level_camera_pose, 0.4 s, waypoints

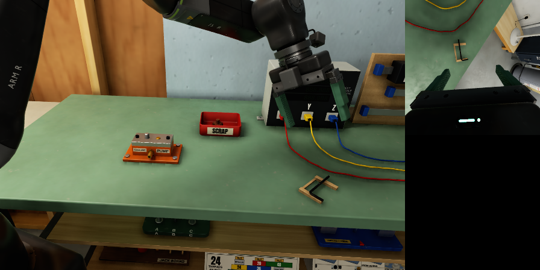R 233 232 491, 39 87 -30, 57 -48 -66, 110. Camera 415, 1 49 87, 100 -2 0
R558558373539587470557452434110

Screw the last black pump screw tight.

done
